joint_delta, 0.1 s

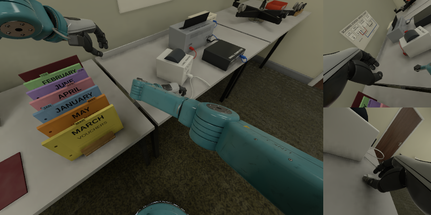R joints 75 -18 -77 34 5 -104 123, 634 -61 13, 27 -26 -93, 30 -89 34, 26, tips 26 45 123, 26 85 126, 5 87 127. L joints 114 56 -86 119 58 -68 59, 584 200 266, 25 -4 -97, -95 17 -26, 22, tips 18 -51 120, 21 -88 126, 4 -88 125. Torso joints 198. Base. Head 0 52. Camera 191 0 493, 62 0 -79, 0 -100 0

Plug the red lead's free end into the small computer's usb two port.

R500500500500500500500498t490508496i498504499m500502499 L500500500500500500500499t500500500m500500499
